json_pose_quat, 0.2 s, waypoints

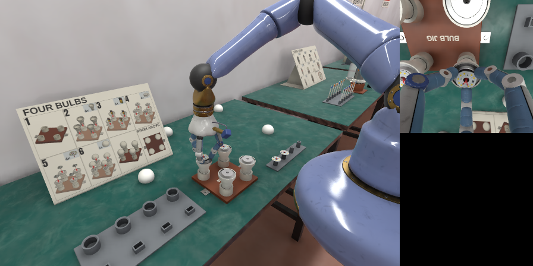R 469 -154 97, 0 0 -100, 90 43 0, 29, tips 0 -22 146, 19 11 146, -19 11 146. Base. Camera 348 415 491, 20 -86 -47, -98 -22 -2
{"arm": {"position": [0.469, -0.154, 0.097], "rotation": [0.001, 0.533, 0.846, 0.000], "gripper": 0.029, "thumb": [0.000, -0.022, 0.146], "index": [0.019, 0.011, 0.146], "middle": [-0.019, 0.011, 0.146]}, "base": [0.000, 0.000, 0.000]}

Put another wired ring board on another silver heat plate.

{"arm": {"gripper": 0.030, "thumb": [0.000, -0.023, 0.146], "index": [0.020, 0.012, 0.146], "middle": [-0.020, 0.012, 0.146]}}
